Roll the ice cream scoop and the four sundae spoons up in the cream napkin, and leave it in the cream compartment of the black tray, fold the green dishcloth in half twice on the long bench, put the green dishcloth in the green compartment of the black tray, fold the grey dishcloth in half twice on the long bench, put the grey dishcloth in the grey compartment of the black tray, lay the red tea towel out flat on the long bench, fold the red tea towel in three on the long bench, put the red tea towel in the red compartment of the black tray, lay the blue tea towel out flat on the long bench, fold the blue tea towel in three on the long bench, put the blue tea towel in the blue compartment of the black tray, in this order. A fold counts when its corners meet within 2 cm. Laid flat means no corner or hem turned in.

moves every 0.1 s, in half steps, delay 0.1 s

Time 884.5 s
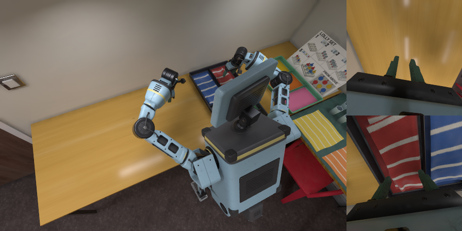C562 R614760479496600508409499459076e681720433 L503738405500600500516500401030e472696335

R469514552
R468518550
R468524550
R470528549
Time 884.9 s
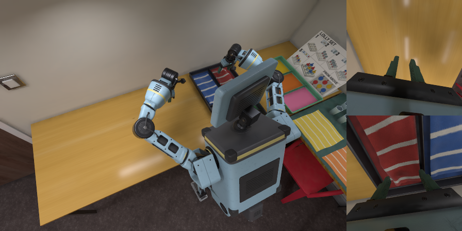C562 R607764490495600509409499459076e669721436 L503738405499600500516500401030e472696335

R474530544502500501505
R484530530
R494528515501500498497
R499516504
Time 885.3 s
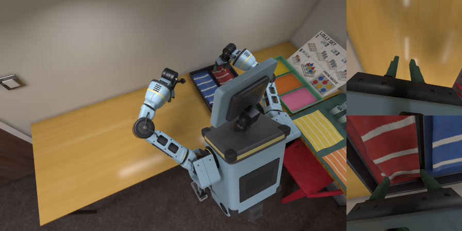C562 R602770498495599509409500459079e658723437 L503738405500600500516500401030e472696335

hold
R500500500
hold
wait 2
R501506498501500503500
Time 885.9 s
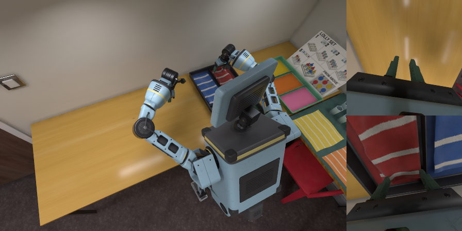C562 R602772498496599509409500459078e657724437 L503738405500600500516500401030e472696335

R501512498
R502514501
R500512500
R502510501
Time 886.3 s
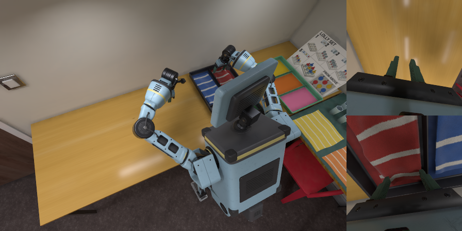C562 R602773498495599510409499459078e658725437 L503738405500600500516500401030e472696335

R506508502
R509508504
R511508504
R511508504
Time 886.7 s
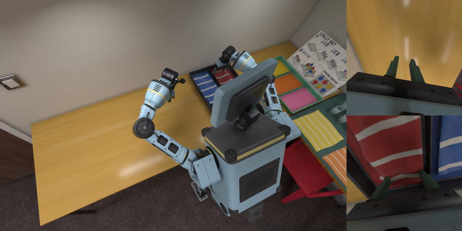C562 R603775499495599510409499459078e659726437 L503738405500600500516500401030e472696335

R511508504
R511510504
R509508505
hold
